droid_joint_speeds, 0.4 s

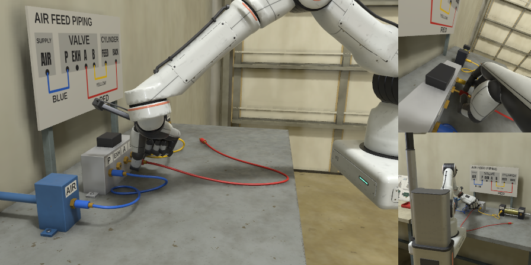R joints -13 49 82 -79 86 126, 723 -60 890, 25 -26 -93, -26 -94 20, 0, tips 25 53 154, 27 81 155, 9 64 89, -14 61 79, -31 60 72. Torso joints 543. Camera 588 891 1232, -2 -97 -26, -100 2 1

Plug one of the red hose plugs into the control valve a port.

[-0.01, -0.05, 0.08, 0.00, -0.02, 0.05, 1.00, 0.000, 0.000, 0.000, 0.000, 0.000, 0.000, 0.000, 0.000, 0.000, 0.000, 0.000, 0.000, 0.000, 0.000, 0.000, 0.000]
